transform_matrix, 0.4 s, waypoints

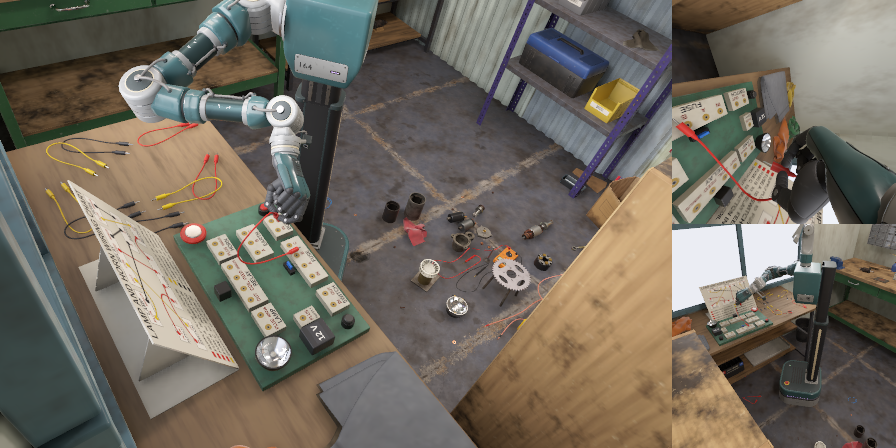R 515 21 994, 58 -34 -74, 51 86 0, 0, tips 19 35 106, 19 56 108, 6 46 62, -10 43 56, -22 42 50. Base. Camera 1211 182 1791, -67 -3 -74, -19 97 14
matrix: -0.636 0.512 0.578 0.515 0.381 0.859 -0.341 0.021 -0.671 0.004 -0.741 0.994; gripper: 0.000; thumb: 0.019 0.035 0.106; index: 0.019 0.056 0.108; middle: 0.006 0.046 0.062; ring: -0.010 0.043 0.056; little: -0.022 0.042 0.050
base: 0.000 0.000 0.000

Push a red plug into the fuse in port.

matrix: -0.378 0.507 0.775 0.538 0.236 0.862 -0.449 0.082 -0.895 0.013 -0.445 0.944; gripper: 0.001; thumb: 0.019 0.043 0.102; index: 0.020 0.049 0.105; little: -0.021 0.042 0.051
